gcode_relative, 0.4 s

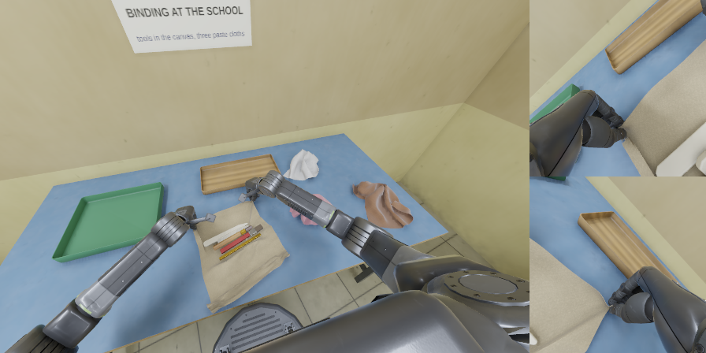R 539 -103 27, 4 2 -100, 96 29 4, 0, tips 15 42 125, 22 51 126, 4 47 126, -12 47 122, -28 49 109. L 474 143 27, 5 0 -100, -100 -3 -5, 0, tips 14 -39 126, 21 -52 126, 3 -47 126, -13 -47 122, -27 -49 110. Base. Camera 70 -22 663, 66 -19 -73, -27 -96 0

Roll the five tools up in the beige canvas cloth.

T1 G91 G1 X3.3 Y-10.1 Z-1.3 A-0.1 B-0.6 C-2.0 S0.3
T2 G91 G1 X18.8 Y-4.2 Z-2.1 A0.4 B0.2 C-2.6 S0.0
